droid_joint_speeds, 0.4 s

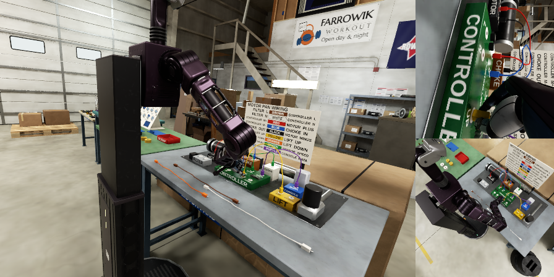R joints 24 45 -80 98 -40 -51 47, 445 -178 54, 59 -47 -65, 67 73 9, 0, tips 11 31 103, 13 50 105, 5 38 53, -8 36 47, -19 35 43. Torso joints 882. Base. Camera -326 -779 463, 63 74 -24, 77 -63 8

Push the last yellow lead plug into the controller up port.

[0.07, 0.01, -0.04, 0.08, 0.22, -0.07, -0.22, 1.00, -0.020, -0.047, 0.019, -0.012, 0.051, 0.025, 0.000, 0.000, 0.000, 0.000, 0.000, 0.000, 0.000, 0.000, 0.000, 0.000, 0.000, 0.000, 0.000]
